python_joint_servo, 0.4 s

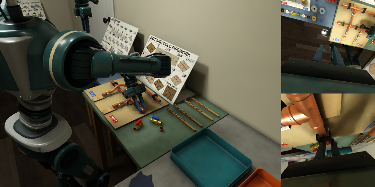R joints 73 30 -111 93 74 -104 3, 368 -254 38, -26 -60 -75, 92 -40 0, 19. L joints 130 34 -117 99 -58 84 32, 444 151 363, 0 0 -100, -40 -92 0, 30. Torso joints 470. Base. Camera -301 -658 683, 70 43 -58, 53 -85 1
right.servo_j([1.279, 0.528, -1.930, 1.620, 1.299, -1.810, 0.051])
right.gripper.move(0.019)
left.servo_j([2.276, 0.594, -2.036, 1.727, -1.013, 1.469, 0.556])
left.gripper.move(0.030)
torso.move(0.470)
base.move(0.000, 0.000, 0.000)

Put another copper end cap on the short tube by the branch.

right.servo_j([1.276, 0.504, -1.923, 1.599, 1.305, -1.817, 0.052])
right.gripper.move(0.000)
